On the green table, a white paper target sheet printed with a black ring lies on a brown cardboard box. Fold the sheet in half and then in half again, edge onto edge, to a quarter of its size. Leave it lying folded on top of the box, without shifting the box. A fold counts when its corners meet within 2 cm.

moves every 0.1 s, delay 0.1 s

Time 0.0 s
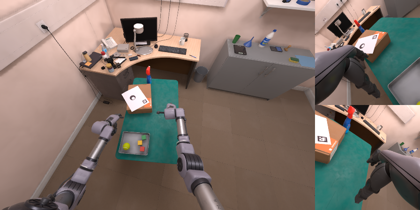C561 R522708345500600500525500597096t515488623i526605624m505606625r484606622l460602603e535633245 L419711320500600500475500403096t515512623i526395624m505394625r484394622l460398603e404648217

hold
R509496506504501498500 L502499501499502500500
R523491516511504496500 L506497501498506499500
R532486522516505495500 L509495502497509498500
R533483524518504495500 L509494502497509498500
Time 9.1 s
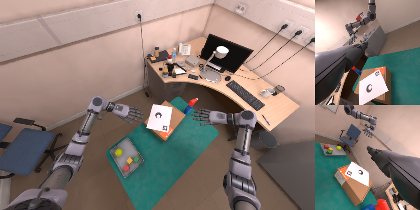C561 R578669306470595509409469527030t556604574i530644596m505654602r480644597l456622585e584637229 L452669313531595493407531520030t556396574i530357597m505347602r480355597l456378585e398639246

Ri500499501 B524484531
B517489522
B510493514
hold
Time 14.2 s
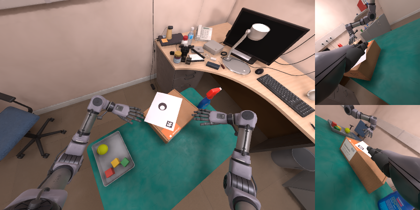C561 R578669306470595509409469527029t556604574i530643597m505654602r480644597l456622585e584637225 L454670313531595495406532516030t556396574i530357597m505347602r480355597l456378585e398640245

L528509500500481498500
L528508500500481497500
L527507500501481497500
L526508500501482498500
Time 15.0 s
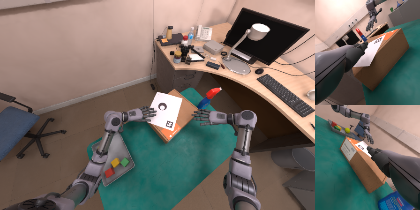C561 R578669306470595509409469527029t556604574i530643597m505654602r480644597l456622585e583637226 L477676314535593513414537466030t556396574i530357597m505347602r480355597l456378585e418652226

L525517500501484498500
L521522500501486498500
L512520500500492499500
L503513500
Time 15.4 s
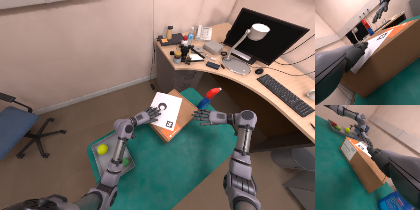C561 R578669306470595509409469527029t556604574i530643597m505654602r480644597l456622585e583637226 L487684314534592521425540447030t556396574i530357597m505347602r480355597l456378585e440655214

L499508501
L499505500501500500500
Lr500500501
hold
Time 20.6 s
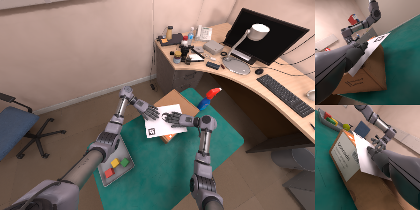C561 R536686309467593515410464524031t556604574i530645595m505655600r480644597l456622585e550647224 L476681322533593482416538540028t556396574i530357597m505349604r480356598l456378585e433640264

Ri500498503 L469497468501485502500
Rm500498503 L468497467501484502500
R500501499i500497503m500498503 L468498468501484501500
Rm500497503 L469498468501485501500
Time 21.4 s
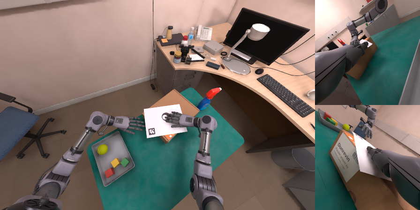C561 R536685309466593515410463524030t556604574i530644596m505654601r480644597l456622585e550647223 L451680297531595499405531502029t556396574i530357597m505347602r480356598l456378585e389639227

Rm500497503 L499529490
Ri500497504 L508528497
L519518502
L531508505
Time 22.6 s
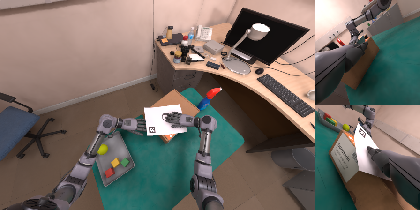C561 R536685309466593515410463524029t556604574i530644597m505653602r480644597l456622585e550647223 L468683298535594498406535504029t556396574i530357597m505347602r480356598l456378585e407649226

Ri499496504 L518502519499506499500
L518502519498505499500
L518502519498505499500
L518502519498506499500
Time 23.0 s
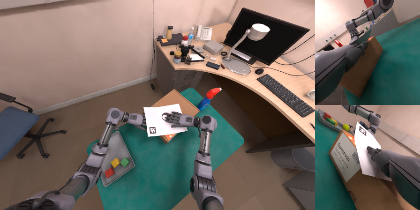C561 R536685309466593515410463523029t556604574i530643597m505653602r480644597l456622585e550647223 L476684306536593493408537511029t556396574i530357597m505347602r480356598l456378585e421650237

R500502499499500499500 L516498515499505499500
L514492507
L513489501
L514488501
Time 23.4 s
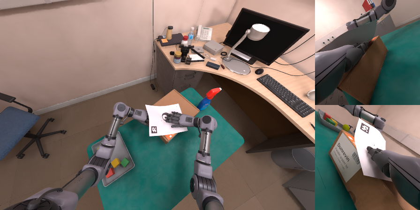C561 R536685309466593515410463524029t556604574i530643597m505653602r480644597l456622585e550647223 L482681310537593490409538515029t556396574i530357597m505347602r480356598l456378585e429650243

L515489502
L517491502
L518495502
L519499502
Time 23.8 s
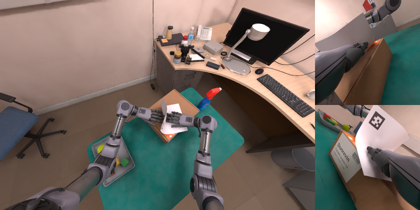C561 R536685309466593515410463524029t556604574i530643597m505653602r480644597l456622585e550647223 L489677311537593490409538515029t556396574i530357597m505347602r480356598l456378585e434650244

Rm500497502 L518502502
Ri500497504 L517503502
L514504502
Rm500498502 L512505501
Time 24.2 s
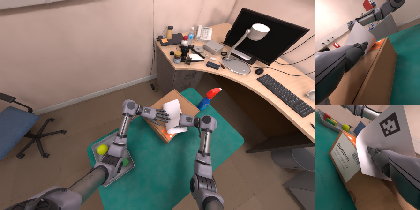C561 R536685309466593515410463524029t556604574i530643597m505653602r480644597l456622585e550647223 L497678313537593490409538515029t556396574i530357597m505347602r480356598l456378585e444650246

R500500499498500499500 L508503500
R500497498495500500500m500497503 L503500500
R509496499495500500500m500499502 L501499500
R523497501496500499500
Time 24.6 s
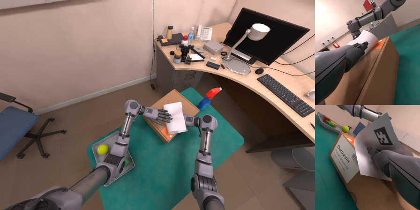C561 R536685308464593511411463526027t556604574i530641600m505651604r480644597l456622585e551647224 L499679313537592490409539515030t556396574i530357597m505346601r480355598l456378585e445649246

R537498503497501499500i500501499m500501499 L501504500499500501500
R545499505499502500500i500502497m500501498 L501508500
R547500504500504500500m500502498 L501511500
R544500502500505500500i500502498 L501512500
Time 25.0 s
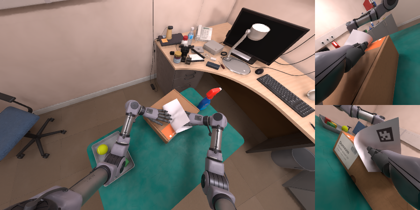C561 R555684310465593509412464530028t556604574i530642598m505653602r480644597l456622585e566643227 L499682313537592490409538514030t556396574i530357597m505347602r480355598l456378585e446649246

R541499500500507500500 L500510499
R537497499500509500500 L500507500
R527493498500508500500i500500499 L499505500
R514488497500506499500i500500499 L499503500
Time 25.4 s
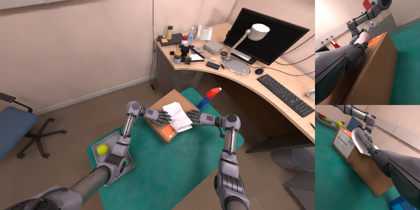C561 R571682310466593513416464539029t556604574i530643597m505654602r480644597l456622585e577641224 L500685313537592490409538514030t556396574i530357597m505346601r480355597l456378585e446649246

R504488498 L499502500
R500494499500501500500 Ll500500501
hold
Ri500500501
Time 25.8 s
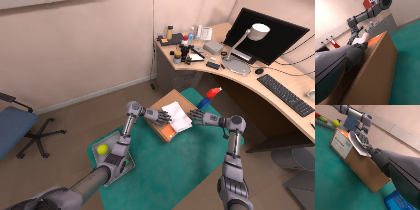C561 R572679309467593514417464542029t556604574i530643596m505654602r480644597l456622585e578641222 L499685313537592490409538514030t556396574i530357597m505346601r480355597l456377585e446649246

Lm500502502
Ll500501501
Ri500500499
Ri500501498
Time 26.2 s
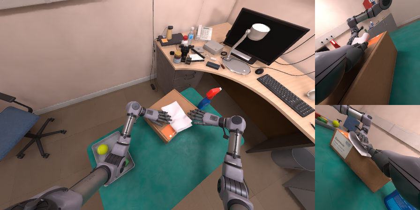C561 R572679309467593514417464542029t556604574i530643597m505654602r480644597l456622585e578641222 L499685313537592490409538514030t556396574i530357597m505346601r480355597l456378586e446649246

Ri500500499
hold
Ri500499501
R499499500 Lm500502502
R496487502 L500502500500500499500l500500499
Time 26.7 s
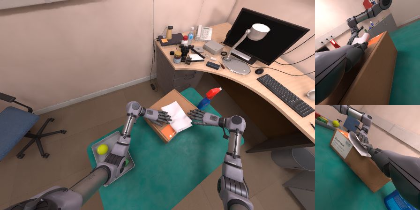C561 R572679309467593514417464542029t556604574i530643597m505654602r480644597l456622585e578641222 L499685313537592490409538514030t556396574i530357597m505346601r480355597l456378586e446649246

R491475505501499499500 L500504500501500498500
R482478511502497498500 L500505500501500498500
R474492516503495497500 L500504500
R469502518503494497500 L500503500500500500500m500502503
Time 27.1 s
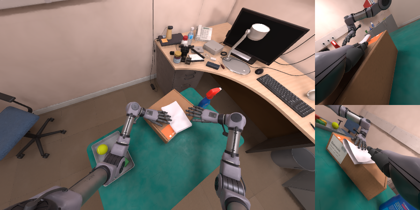C561 R566672313468594515415465539029t556604574i530643597m505654602r480644597l456622585e576642224 L500686313540591491410541515030t556396574i530357597m505346601r480355597l456378585e445649246

R471509517503494497500
R480520511502496498500 Lm500503504l500500501
R491529505
R497526501500500499500 Lm500503504r500502502
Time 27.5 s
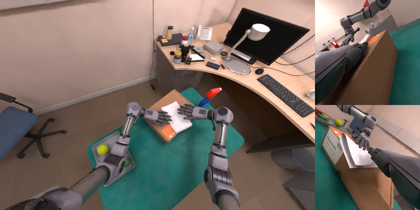C561 R556680319470594515411467531029t556604574i530643597m505654602r480644597l456622585e564641232 L500686313540591491410541515030t556396574i530357596m505346601r480354596l456377585e445649246

R500517500 L500501499m500504504
R500509500 L500496499m500504505
R501505499 L500489499r500502502
R500503499 L501478499500501501500r500500501
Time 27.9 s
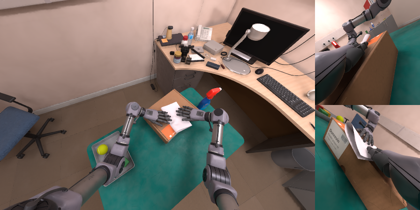C561 R556685319471594516411467531030t556604574i530644596m505655601r480644597l456622585e564641233 L500684313540591491410541515029t556396574i530357596m505348604r480356598l456378585e445649246

R500502500 L504469497500504501500m500501500r500499499
Ri500499502m500498502 L509476493499510502500m500498497
L514489489499515503500
Ri500498503m500497503 L517497487499518504500m500497497
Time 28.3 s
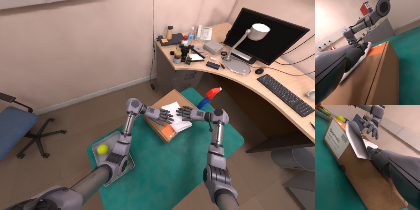C561 R556685319471594516411467531031t556604574i530645596m505655600r480644597l456622585e564641233 L503675310535592485412538527029t556396574i530357596m505348603r480356598l456378585e451648248

L517501487499518504500
Rm500497503 L513513490500514503500
Ri500497503m500497503 L508525493500509502500
Rm500497503 L503523496
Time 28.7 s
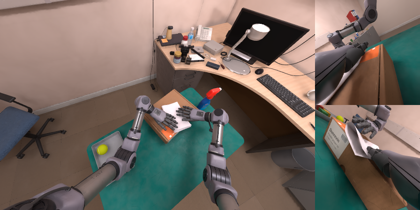C561 R556685319471594516411467531030t556604574i530644596m505654601r480644597l456622585e564641233 L508681305527594478418535545030t556396574i530357596m505346602r480355597l456378585e460644252

L501514499
Rm500497504 L500509500
Ri500497503 L500507500
L500499500m500501501
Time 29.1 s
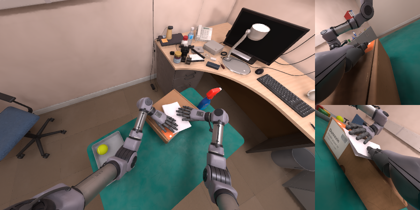C561 R556685319470594516411467531030t556604574i530644596m505654601r480644597l456622585e564641233 L509685305527594478418535545030t556396574i530357596m505345601r480354596l456378585e461644252

L499491500m500502502r500502502
L496484502500497501500i500500501
L492480506500493501500
L487485511500489500500
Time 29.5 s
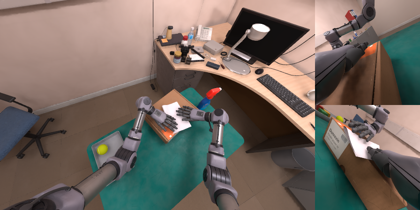C561 R556685319470594516411467531029t556604574i530643597m505654602r480644597l456622585e564641233 L507679306528594480415534541030t556396574i530357597m505347602r480356598l456378585e459645251

L483494515500486500500r500499500
Ri500498503 L482499517500484500500
L481500517501483500500
L482501516501484499500
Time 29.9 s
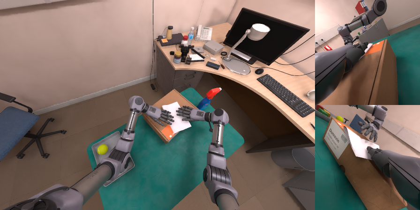C561 R556685319470594516411466531029t556604574i530643597m505654602r480644597l456622585e564641233 L500677314532594487408534521030t556396574i530357597m505347602r480355597l456378585e449647250

L481501517501483499500r500499499
R500502499 L481501517500483500500r500499498
Ri500497503 L482502516501484500500
L486509513501487500500
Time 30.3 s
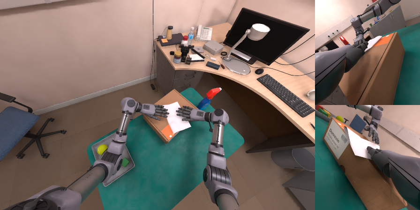C561 R556685319470594516411466531029t556604574i530643597m505654602r480644597l456622585e564641232 L492678322534594496406534498030t556396574i530357597m505347602r480356598l456378585e440649247

Rm500497503 L489517509501490500500r500499498
L494517505
L498512501
L500508500500500500500
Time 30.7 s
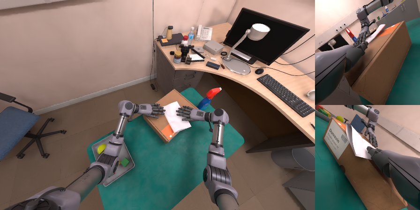C561 R556684319470594516411466531029t556604574i530643597m505653602r480644597l456622585e564641233 L489684324535594499407535489030t556396574i530357597m505347602r480357600l456378585e437650246

L500507499
L500506499
Lr500499498
Lr500499497
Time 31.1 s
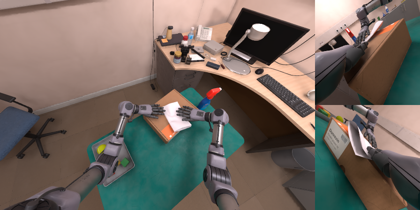C561 R556685319470594516411466531029t556604574i530643597m505653602r480644597l456622585e564641232 L489685325536593500407536490030t556396574i530357597m505345600r480354597l456378585e437650246

Lr500499497
Lm500502503r500499496
Lr500499496
R500500499 L501500499i500500499m500503504r500499496
R500494499 L501494499m500504505r500501501
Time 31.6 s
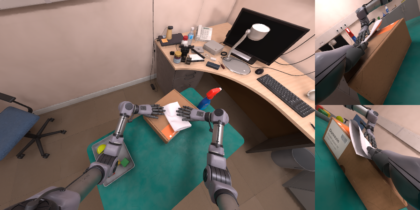C561 R556684319470594516411466531029t556604574i530643597m505653602r480644597l456622585e564641232 L489685325536593500407536489031t556396574i530357597m505344599r480354594l456378585e437650246

R500487496500502499500m500498503 L501487499i500501500r500500501
R497480490500506500500i500500499m500500501 L501480500i500499500r500500502
R494481483499511502500i500502498m500502498 L496478498m500500499r500502504
R491489477499515503500 L485482492m500499498
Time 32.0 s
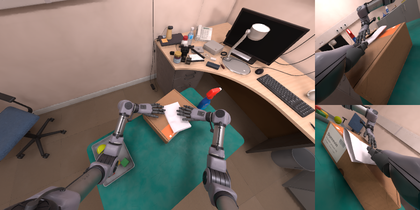C561 R555678316471594518413467537027t556604574i530641599m505652604r480644597l456622585e563645225 L489679324535594499407535489029t556396574i530356596m505348604r480353594l456378585e436649246

R489497473500517503500i500502498 L481488489r500502503
R488501472500517504500 L488495493i500501501
R490501473500518504500m500501499 L497499498m500499499
R492501475500517503500
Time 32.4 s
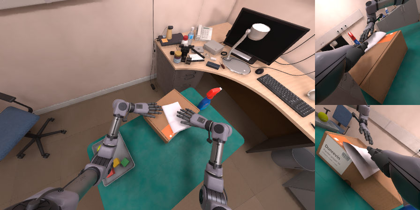C561 R551676305472593524427463558029t556604574i530643597m505653603r480644597l456622585e556653205 L483675321535594499407534489030t556396574i530357597m505347602r480355598l456378585e430650244

R491507475500516503500
R492519479500513503500
R495524486500509502500
R498519495
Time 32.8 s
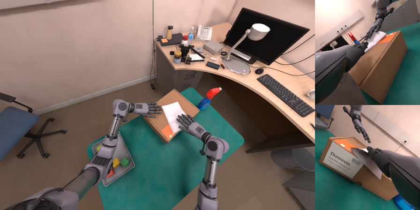C561 R547681296474592530444460572029t556604574i530643597m505654602r480644597l456622585e548655189 L483675321535594499407534489030t556396574i530357597m505346602r480355598l456378585e430650244

R500512499
R500508501
R500505500
hold
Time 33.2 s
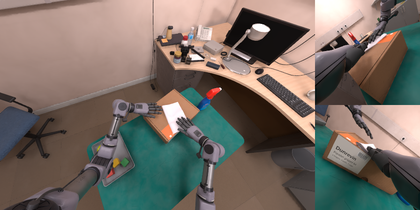C561 R547686295474592531445460573030t556604574i530643597m505654601r480645597l456622585e547655188 L484675321535594499407535489030t556396574i530357597m505346602r480355598l456378585e430650244

Rm500499501r500500501
hold
Ri500499501m500498502r500499502
hold
